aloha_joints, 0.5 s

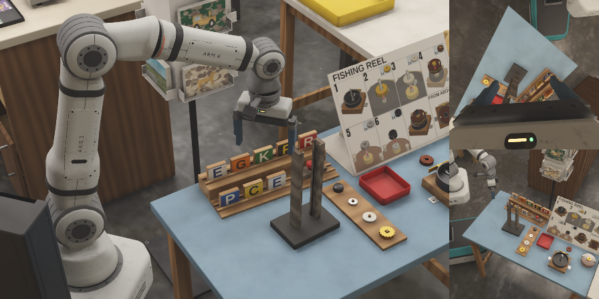R joints 51 7 107 0 66 -51, 338 -339 1137, 0 0 -100, 0 100 0, 110. Torso joints 511. Base. Camera -924 -716 2177, 73 27 -63, 33 -94 -3
[0.883, 0.119, 1.867, 0.000, 1.157, -0.883, 1.00, 0.511, 0.000, 0.000, 0.000]

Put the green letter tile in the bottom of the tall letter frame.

[0.810, 0.158, 1.843, 0.000, 1.140, -0.722, 0.87, 0.511, 0.000, 0.000, 0.000]
